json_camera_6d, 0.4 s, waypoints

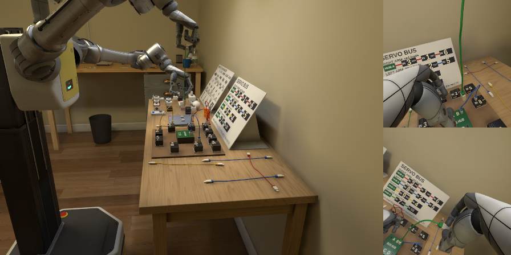R -19 -314 1081, -1 94 35, 99 -3 12, 0, tips 18 40 122, 19 63 123, 7 48 68, -11 47 60. L -50 -151 1253, 3 100 -7, -99 2 -12, 16, tips 16 -28 122, 18 -73 124, 7 -47 80, -11 -44 71. Base. Camera 1285, 1 -94 -35
{"right": {"position": [-0.019, -0.314, 1.081], "rotation": [-0.122, -0.345, 0.931, 0.992, -0.032, 0.118], "gripper": 0.000, "thumb": [0.018, 0.040, 0.122], "index": [0.019, 0.063, 0.123], "middle": [0.007, 0.048, 0.068], "ring": [-0.011, 0.047, 0.060]}, "left": {"position": [-0.050, -0.151, 1.253], "rotation": [0.117, -0.075, -0.990, -0.993, 0.023, -0.119], "gripper": 0.016, "thumb": [0.016, -0.028, 0.122], "index": [0.018, -0.073, 0.124], "middle": [0.007, -0.047, 0.080], "ring": [-0.011, -0.044, 0.071]}, "base": [0.000, 0.000, 0.000]}

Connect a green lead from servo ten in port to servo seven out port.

{"right": {"position": [-0.028, -0.315, 1.084], "rotation": [-0.123, -0.345, 0.930, 0.992, -0.029, 0.120], "gripper": 0.000, "thumb": [0.020, 0.059, 0.113], "index": [0.022, 0.046, 0.113], "middle": [0.007, 0.048, 0.068], "ring": [-0.011, 0.047, 0.060]}, "left": {"position": [-0.050, -0.149, 1.250], "rotation": [0.117, -0.075, -0.990, -0.993, 0.024, -0.119], "gripper": 0.016, "thumb": [0.016, -0.028, 0.122], "index": [0.018, -0.073, 0.124], "middle": [0.007, -0.047, 0.081], "ring": [-0.011, -0.044, 0.071]}, "base": [0.000, 0.000, 0.000]}
